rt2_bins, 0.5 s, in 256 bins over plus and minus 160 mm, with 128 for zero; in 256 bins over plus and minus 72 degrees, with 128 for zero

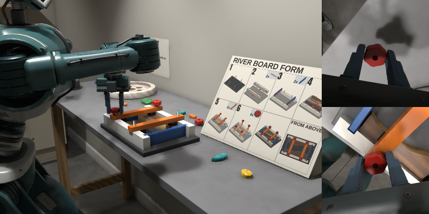R 288 130 89, 0 0 -100, 97 -25 0, 34. L 95 662 57, 0 0 -100, 62 79 0, 34. Base. Camera 224 -1055 456, 18 94 -29, 98 -20 -2

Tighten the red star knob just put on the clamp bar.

0 128 128 128 128 128 30 187 128 128 128 128 128 128 255 128 128 128
